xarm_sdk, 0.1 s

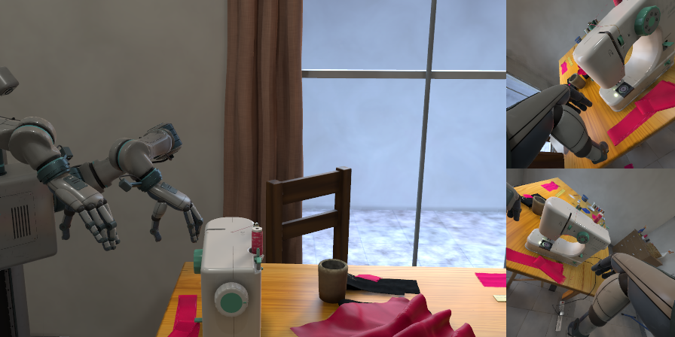R 599 0 1029, 0 0 -100, 88 48 0, 93, tips 15 -10 122, 21 103 119, 4 105 123, -13 105 119, -28 101 98. L 526 252 944, 0 1 -100, -70 -71 0, 72, tips 15 -5 122, 21 -91 122, 4 -93 123, -12 -93 120, -28 -93 103. Camera 1686 -515 1488, -73 63 -26, 66 75 0
right.set_servo_cartesian([598.6, -0.2, 1028.9, -180.0, 0.1, 118.6])
right.set_gripper_position(850)
right.move_thumb(14.8, -9.7, 122.0)
right.move_index(21.3, 103.4, 119.1)
right.move_middle(3.9, 105.1, 122.9)
right.move_ring(-12.6, 105.4, 119.5)
right.move_little(-28.4, 101.5, 98.4)
left.set_servo_cartesian([525.7, 252.2, 943.6, -180.0, 0.4, -44.4])
left.set_gripper_position(653)
left.move_thumb(15.2, -5.3, 122.1)
left.move_index(21.1, -91.2, 122.3)
left.move_middle(4.1, -92.5, 122.9)
left.move_ring(-12.2, -92.6, 119.6)
left.move_little(-27.9, -92.9, 102.8)

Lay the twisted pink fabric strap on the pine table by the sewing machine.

right.set_servo_cartesian([598.6, -0.3, 1029.0, -180.0, 0.0, 118.6])
left.set_servo_cartesian([540.6, 239.7, 913.6, -180.2, -0.1, -41.9])
left.set_gripper_position(640)
left.move_thumb(15.2, -4.3, 122.1)
left.move_index(21.2, -88.8, 123.1)
left.move_middle(4.1, -90.4, 122.9)
left.move_ring(-12.3, -91.1, 119.6)
left.move_little(-27.9, -92.4, 103.3)
